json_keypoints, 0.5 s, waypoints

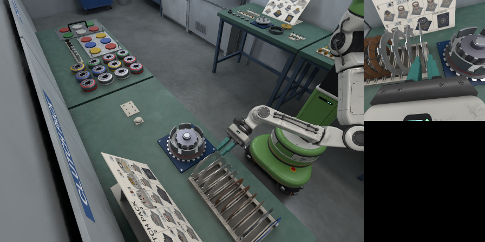R 864 -66 994, 87 0 -50, 0 -100 0, 18. Base. Camera 1280 207 1721, -38 -54 -75, -82 58 1
{"arm": {"points": [759.9, -65.7, 1053.7, 864.0, -46.9, 993.8, 863.8, -85.3, 993.8]}, "base": [0.0, 0.0, 0.000]}

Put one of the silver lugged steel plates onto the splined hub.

{"arm": {"points": [769.3, -66.3, 1048.3, 873.3, -47.5, 988.3, 873.2, -85.9, 988.3]}}
